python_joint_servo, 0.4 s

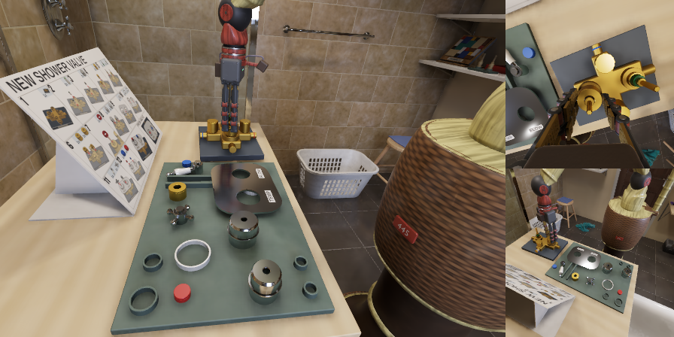R joints 40 29 32 78 0 42 -21, 513 -409 99, 0 0 -100, -33 -94 0, 45. Torso joints 258. Camera 631 310 372, -23 -83 -51, -97 22 8
arm.servo_j([0.704, 0.497, 0.558, 1.353, 0.002, 0.734, -0.369])
arm.gripper.move(0.045)
torso.move(0.258)

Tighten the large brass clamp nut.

arm.servo_j([0.707, 0.494, 0.561, 1.357, 0.011, 0.728, -0.326])
arm.gripper.move(0.035)
